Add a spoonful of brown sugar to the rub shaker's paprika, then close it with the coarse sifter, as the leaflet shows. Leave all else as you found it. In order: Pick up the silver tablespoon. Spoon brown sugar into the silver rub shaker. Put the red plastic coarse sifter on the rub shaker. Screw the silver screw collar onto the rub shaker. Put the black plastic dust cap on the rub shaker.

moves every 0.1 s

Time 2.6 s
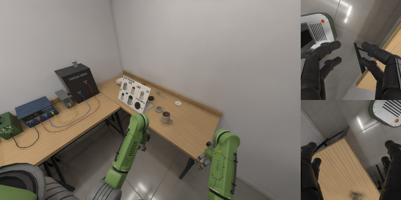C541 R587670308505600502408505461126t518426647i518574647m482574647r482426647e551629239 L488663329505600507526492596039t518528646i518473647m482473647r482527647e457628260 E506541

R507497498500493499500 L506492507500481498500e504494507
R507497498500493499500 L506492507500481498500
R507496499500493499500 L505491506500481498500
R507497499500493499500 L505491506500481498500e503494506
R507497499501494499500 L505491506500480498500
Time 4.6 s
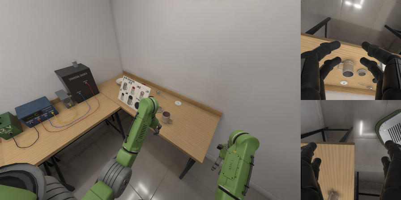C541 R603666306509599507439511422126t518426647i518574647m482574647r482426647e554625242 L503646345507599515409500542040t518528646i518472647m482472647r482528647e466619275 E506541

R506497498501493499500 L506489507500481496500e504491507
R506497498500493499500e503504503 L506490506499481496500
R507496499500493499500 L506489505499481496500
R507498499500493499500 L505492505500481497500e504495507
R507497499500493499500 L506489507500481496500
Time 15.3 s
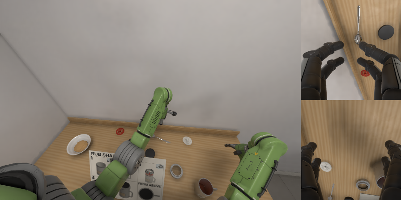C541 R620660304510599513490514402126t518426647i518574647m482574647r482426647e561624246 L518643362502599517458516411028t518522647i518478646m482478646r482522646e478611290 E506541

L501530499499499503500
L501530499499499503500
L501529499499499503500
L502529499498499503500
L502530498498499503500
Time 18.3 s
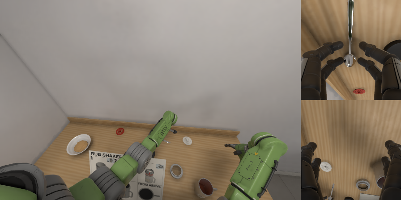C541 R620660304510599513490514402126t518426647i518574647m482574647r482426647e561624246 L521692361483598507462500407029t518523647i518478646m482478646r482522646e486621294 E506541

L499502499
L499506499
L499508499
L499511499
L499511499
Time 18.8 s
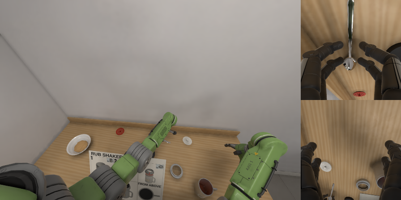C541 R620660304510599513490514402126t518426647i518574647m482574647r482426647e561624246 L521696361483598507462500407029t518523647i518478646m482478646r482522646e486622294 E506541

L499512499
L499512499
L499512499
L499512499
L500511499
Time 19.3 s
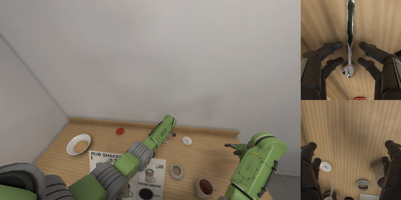C541 R620660304510599513490514402126t518426647i518574647m482574647r482426647e561624246 L522703361483598507462500407029t518523647i518478646m482478646r482522646e487622295 E506541

L499509499
L499506499
L498503499
hold
hold
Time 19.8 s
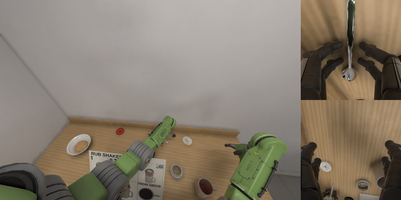C541 R620660304510599513490514402126t518426647i518574647m482574647r482426647e561624246 L522705361483598507462500407029t518522647i518478646m482478646r482522646e487622296 E506541

L498502499
hold
L498502498
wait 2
Lt500495500i500504500m500505500r500495500
hold
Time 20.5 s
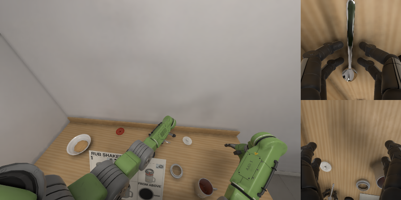C541 R620660304510599513490514402126t518426647i518574647m482574647r482426647e561624246 L522705361483598507462500407028t518522647i518478646m482478646r482522646e487622296 E506541

Li500505500
Lt500494500i500505500m500505500r500495500
Lt500494500i500505500m500505500r500495500
Li500505500
Lt500494499i500505500m500505500r500495500
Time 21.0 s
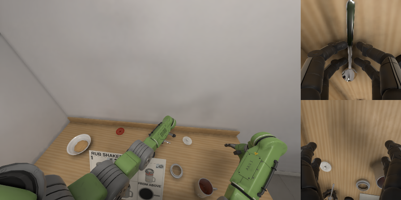C541 R620660305510599513490514402126t518426647i518574647m482574647r482426647e561624246 L522705361483598506462499407015t518516647i518486646m482486646r482514646e487622297 E506541

Lt500494499i500505500m500505500r500495500
Lt500494500i500505500m500505500r500495500
Lt500495500i500505500m500505500r500495500
Lt500498499i500503499m500503499r500497499
Lt500486493i500521489m500521489r500479489
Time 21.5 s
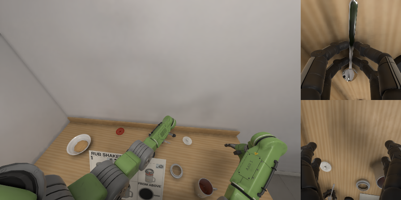C541 R620660304510599513490514402126t518426647i518574647m482574647r482426647e561624246 L522705362484598507462500407007t518512647i518489647m482490647r482510647e487622296 E506541

L498501498t500475485i500536476m500535476r500464476
L498498498t500469480i500542468m500542467r500458467
L498496498i500540470m500540469r500459469
L497496498t501475485i500534475m500535474r500464473
L498493499t501475484i500535474m500536473r500463472
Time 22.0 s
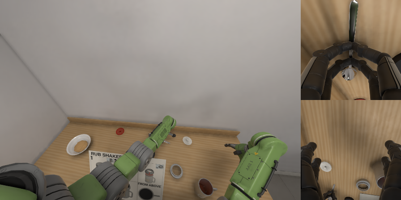C541 R620660304510599513490514402126t518426647i518574647m482574647r482426647e560624246 L521704361483598507462500407000t518506643i518496643m482496643r482504644e487622295 E506541

L499489500t500502503i500498503m500499503r500500502
L499488499
L499486499t500500503i500499503r500499502
L499485499t500496500i500501501m500498500
L499485499t500491496i500511495m500513494r500487494
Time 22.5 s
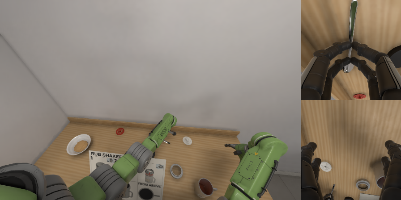C541 R620660304510599513490514402126t518426647i518574647m482574647r482426647e561624246 L522697361483598507462500407000t518507647i518494647m482493647r482506647e486622294 E506541

L498485499t500479488i500529482m500531482r500469481
L498487498t500470479i500541467m500543467r500458466
L498489499t500470479i500542467m500543466r500457465
L499492499i500541467
hold
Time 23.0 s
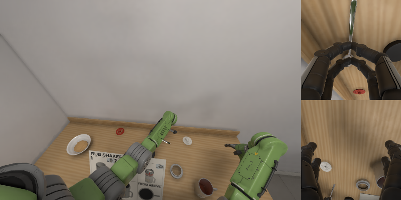C541 R620660304510599513490514402126t518426647i518574647m482574647r482426647e561624246 L521692361483598507462500407000t518505646i518496645m482497645r482505646e485622294 E506541

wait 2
Lt500473484i500539470m500540469r500459468
Lt500485493i500522487m500523487r500477487
Lt500514506i500492504m500492504r500506503
Lt500549506i500452507m500456507r500545506
Lt500559502i500437503m500433501r500565501
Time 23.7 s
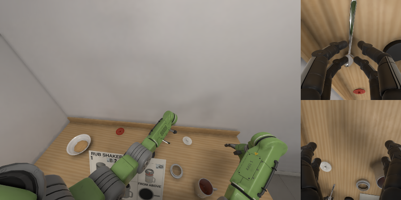C541 R620660304510599513490514402126t518426647i518574647m482574647r482426647e561624246 L521692361483598507462500407018t518520652i518486650m482487650r482514650e486622294 E506541

Lt500548497r500558497
Lt500526494i500466493m500464493r500535493
Lt500513496m500485495
hold
Lt500504499
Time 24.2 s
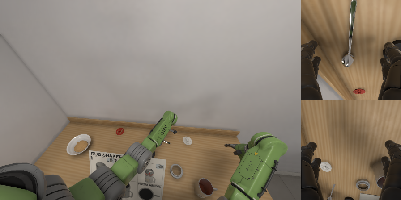C541 R620660304510599513490514402126t518426647i518574647m482574647r482426647e561624246 L521692361483598507462500407126t518573647i518427647m482427647r482573647e486622294 E506541

Lt500503499
Lt500494500i500502500m500503500r500497500
L498500499t500487500i500508500m500509500r500492500
L498501499i500511500m500512500r500489500
L499503499t500491499i500510499m500511499r500490499
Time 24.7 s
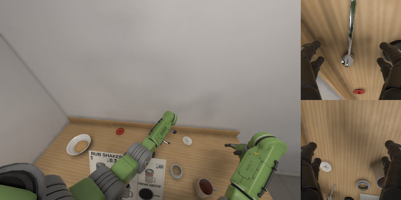C541 R620660304510599513490514402126t518426647i518574647m482574647r482426647e561624246 L521692361483598507462500407113t518563647i518434647m482435647r482566647e485622294 E506541

L500504499t500494499i500510499m500511499r500490499
L500505499t500495500i500511500m500512500r500490500
L499505499t500495500i500512500m500513500r500488500
L498506499t500494500i500512500m500513497r500488500
L498507499t500493500i500512496m500513493r500489497
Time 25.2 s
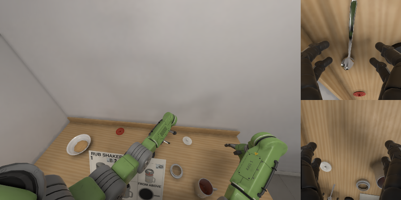C541 R620660304510599513490514402126t518426647i518574647m482574647r482426647e560624246 L521696361483598507462500407085t518553646i518453647m482456645r482547647e486622294 E506541

L499507499t500492500i500512491m500513487r500488491
L500507499t500492500i500513485m500513487r500487486
L500505499t500491496i500511488m500511491r500488487
L499503500t500491492i500510492m500510496r500490492
L498503499500500500500t500490489i500510498m500506499r500490497
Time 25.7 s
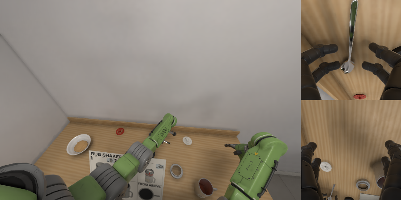C541 R620660304510599513490514402126t518426647i518574647m482574647r482426647e560624246 L522699361483598507462500407055t518541643i518470631m482472631r482530632e486622295 E506541

L498502499t500488488i500506499m500505500r500494499
Lt500490492i500505500m500505500r500494500
Lt500492496i500505500m500505500r500495500
Lt500494499
Lt500495500
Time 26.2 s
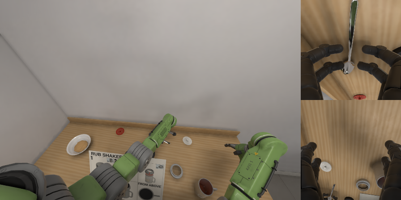C541 R620660304510599513490514402126t518426647i518574647m482574647r482426647e561624246 L522700361483598507462500407030t518525631i518480631m482480631r482520631e486622295 E506541

L499500499t500493500
L499501499t500494498i500506497m500506497r500493497
L499502499t500498499i500501500m500501500r500499500
L499504499500501500500t500498498i500505498m500504498r500495498
L498506499t500500501i500498501m500497501r500503501
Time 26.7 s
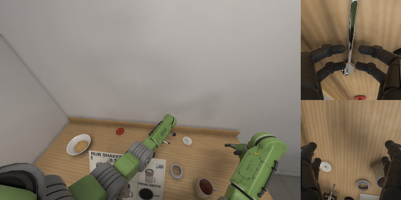C541 R620660304510599513490514402126t518426647i518574647m482574647r482426647e561624246 L522701361483598506462499408020t518519630i518484630m482484629r482516630e487622295 E506541

L498507499500501500500
L498508499500502500500i500497501
L498510499
L499510500500502499500
L499508500
